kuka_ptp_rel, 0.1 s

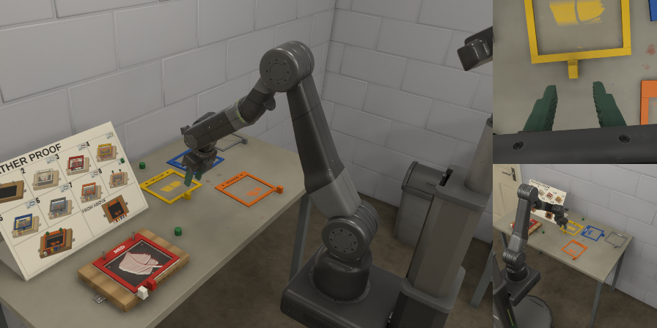R joints -4 37 90 -4 35 11, 611 -33 88, 30 -2 -95, -5 -100 0, 40. Torso joints 455. Base. Camera -179 876 863, 47 -72 -51, -82 -57 6

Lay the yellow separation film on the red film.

PTP_REL {A1 0.00, A2 1.71, A3 -0.33, A4 -0.13, A5 -1.29, A6 0.18}
GRIP(28.0)
